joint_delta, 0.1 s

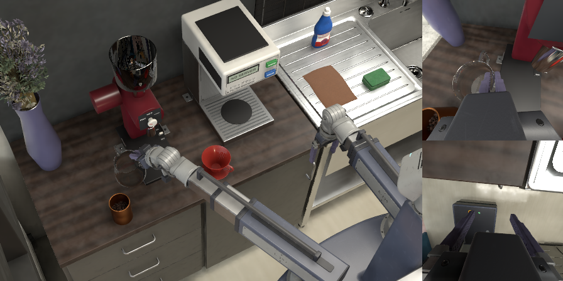R joints 0 2 12 0 -90 0, 465 -170 52, 0 0 -100, 0 -100 0, 80. L joints 22 79 76 3 -43 -5, 730 438 129, 70 24 -68, 33 -95 0, 9. Torso joints 600. Camera -374 740 1856, 49 -27 -83, -47 -88 1

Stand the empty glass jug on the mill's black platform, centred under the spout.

R500500500501500500500 L422494494326484737491
